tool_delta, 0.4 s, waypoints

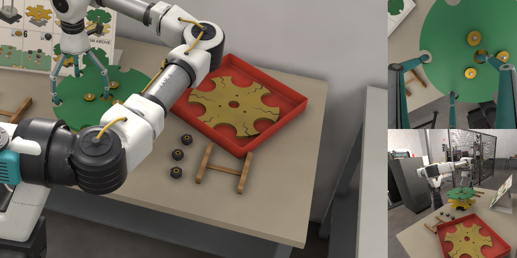R -257 970 1170, 1 100 -1, 26 -1 -97, 137, tips 0 -75 200, 65 38 199, -65 37 200. Base. Camera 1140, 5 68 73, 100 -7 0

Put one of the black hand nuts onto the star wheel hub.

R511504452500500500478t500511500i489494500m511494500 B500500500
